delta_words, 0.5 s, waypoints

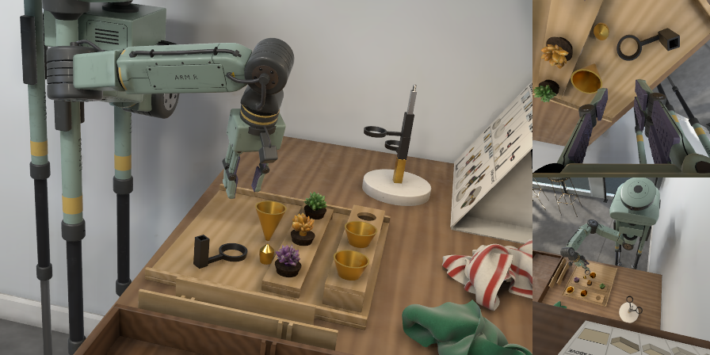R 3 474 1097, -10 95 31, -94 1 -33, 38. Base. Camera 619, 3 39 92, 100 -9 0

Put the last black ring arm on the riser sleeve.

R left 40 down 30 near 62 tipaway 1 ccw 21 tipleft 1 B500500500
